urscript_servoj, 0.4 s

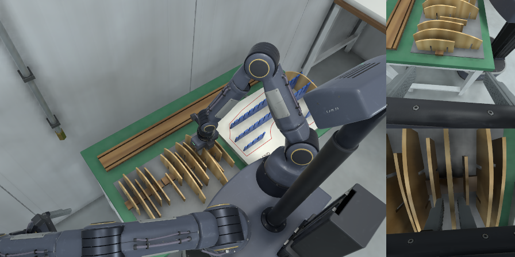R joints -27 49 -6 117 -34 26 61, 369 -53 75, 0 0 -100, -11 -99 0, 22. L joints 55 49 8 48 10 109 -142, 395 511 211, -9 -76 -64, -99 11 0, 110. Torso joints 505. Base. Camera -22 465 1191, 37 -42 -83, -69 -72 5
servoj([-0.4745, 0.8537, -0.0985, 2.0406, -0.5873, 0.4523, 1.0711]) # right
rq_move(205) # right
servoj([0.9512, 0.8494, 0.1377, 0.8384, 0.1763, 1.9047, -2.4792]) # left
rq_move(0) # left
set_torso([0.505])
set_base([0.000, 0.000, 0.0000])

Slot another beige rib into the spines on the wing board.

servoj([-0.4705, 0.8539, -0.0991, 2.0390, -0.5878, 0.4522, 1.0669]) # right
set_base([0.000, 0.000, -0.0001])
